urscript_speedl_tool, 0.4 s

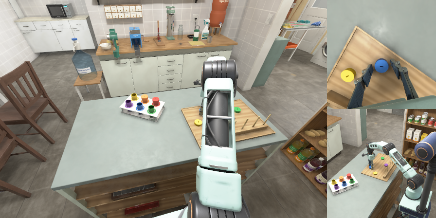R 259 613 681, 0 100 -1, 45 1 89, 62. Base. Camera 643, 0 67 74, 100 0 0

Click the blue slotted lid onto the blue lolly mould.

speedl(in_tool([0.001, -0.001, 0.002, 0.00, 0.00, 0.00]), a=5)
rq_move(201)
set_base([0.000, 0.000, 0.000])
